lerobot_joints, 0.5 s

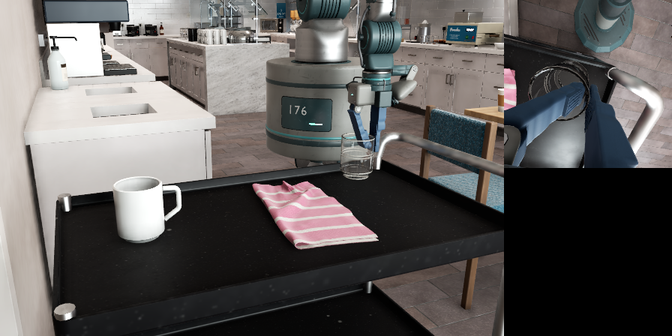R joints -38 41 139 1 1 -5, 295 210 921, 0 0 -100, -67 74 0, 7. Torso joints 335. Camera 1415 414 1215, -87 -40 -30, -42 91 -1
{"j1.pos": -38.4, "j2.pos": 40.5, "j3.pos": 139.0, "j4.pos": 1.1, "j5.pos": 0.6, "j6.pos": -4.6, "grip.pos": 8, "t1.pos": 335.4}

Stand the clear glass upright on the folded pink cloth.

{"j1.pos": -34.0, "j2.pos": 32.2, "j3.pos": 137.6, "j4.pos": 0.1, "j5.pos": 10.3, "j6.pos": -8.1, "grip.pos": 0, "t1.pos": 335.4}
